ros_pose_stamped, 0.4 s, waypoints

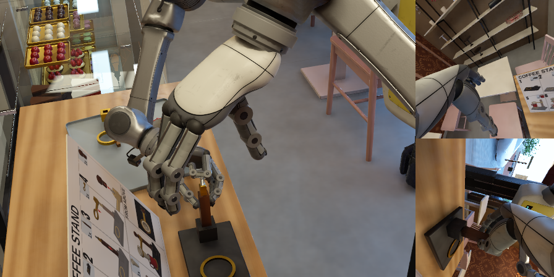R 471 -255 109, 25 87 -43, -96 27 -1, 15, tips 16 35 133, 25 66 135, 7 65 135, -11 47 60. L 663 94 506, 0 0 -100, -100 0 0, 104, tips 9 10 133, 25 -112 135, 7 -113 135, -11 -113 131. Base. Camera 921 519 899, -42 -69 -58, -83 56 -7
right_pose: {position: {x: 0.4707, y: -0.2551, z: 0.1086}, orientation: {x: -0.515, y: 0.671, z: 0.318, w: 0.428}}
right_gripper: {position: 0.0146}
right_thumb: {thumb_x: 0.0160, thumb_y: 0.0349, thumb_z: 0.1335}
right_index: {index_x: 0.0253, index_y: 0.0662, index_z: 0.1349}
right_middle: {middle_x: 0.0066, middle_y: 0.0653, middle_z: 0.1349}
right_ring: {ring_x: -0.0107, ring_y: 0.0467, ring_z: 0.0604}
left_pose: {position: {x: 0.6629, y: 0.0937, z: 0.5056}, orientation: {x: 0.707, y: -0.707, z: -0.001, w: 0.000}}
left_gripper: {position: 0.1037}
left_thumb: {thumb_x: 0.0088, thumb_y: 0.0099, thumb_z: 0.1331}
left_index: {index_x: 0.0249, index_y: -0.1125, index_z: 0.1348}
left_middle: {middle_x: 0.0065, middle_y: -0.1125, middle_z: 0.1353}
left_ring: {ring_x: -0.0113, ring_y: -0.1132, ring_z: 0.1313}
base: {forward: 0.0000, left: 0.0000, turn_left: 0.000}

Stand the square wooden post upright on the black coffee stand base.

right_pose: {position: {x: 0.4703, y: -0.2548, z: 0.1064}, orientation: {x: -0.516, y: 0.672, z: 0.317, w: 0.426}}
right_gripper: {position: 0.0171}
right_thumb: {thumb_x: 0.0158, thumb_y: 0.0333, thumb_z: 0.1335}
right_index: {index_x: 0.0251, index_y: 0.0678, index_z: 0.1351}
right_middle: {middle_x: 0.0070, middle_y: 0.0669, middle_z: 0.1352}
right_ring: {ring_x: -0.0107, ring_y: 0.0468, ring_z: 0.0604}
left_pose: {position: {x: 0.6631, y: 0.0933, z: 0.5056}, orientation: {x: 0.707, y: -0.707, z: -0.001, w: 0.000}}
